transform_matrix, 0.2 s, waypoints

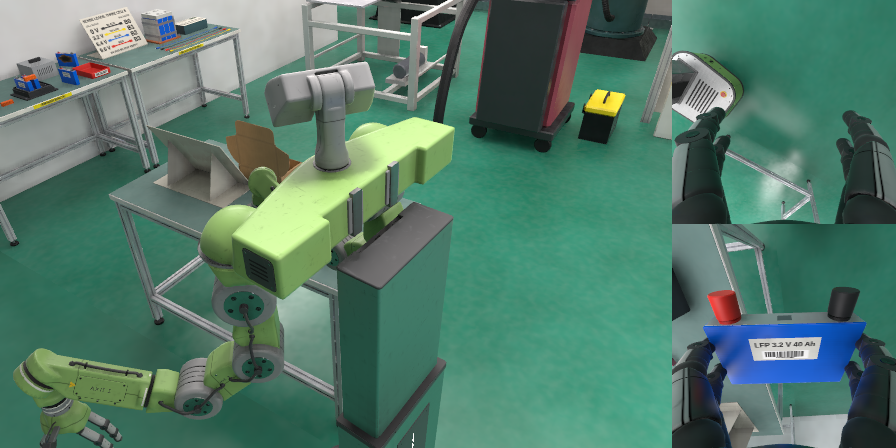R 530 -218 184, 22 0 -98, 0 100 0, 126, tips 19 -78 144, 18 81 142, -18 80 143, -18 -77 144. L 391 489 116, 0 0 -100, 76 64 0, 126, tips 18 74 147, 18 -74 147, -18 -74 146, -18 74 146. Base. Camera -499 641 1182, 52 -63 -58, -78 -62 -3
right matrix: -0.976 0.000 0.217 0.530 0.000 1.000 0.001 -0.218 -0.217 0.001 -0.976 0.184; gripper: 0.126; thumb: 0.019 -0.078 0.144; index: 0.018 0.081 0.142; middle: -0.018 0.080 0.143; ring: -0.018 -0.077 0.144
left matrix: -0.644 0.765 -0.002 0.391 0.765 0.644 -0.002 0.489 0.000 -0.003 -1.000 0.116; gripper: 0.126; thumb: 0.018 0.074 0.147; index: 0.018 -0.074 0.147; middle: -0.018 -0.074 0.146; ring: -0.018 0.074 0.146
base: 0.000 0.000 0.000

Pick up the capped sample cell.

right matrix: -0.976 0.000 0.218 0.530 0.000 1.000 0.003 -0.218 -0.218 0.003 -0.976 0.186; thumb: 0.019 -0.043 0.151; index: 0.018 0.020 0.149; middle: -0.018 0.016 0.148; ring: -0.018 -0.013 0.148
left matrix: -0.644 0.765 -0.003 0.391 0.765 0.644 0.000 0.489 0.002 -0.002 -1.000 0.116; index: 0.018 -0.074 0.146
base: -0.060 -0.024 0.100
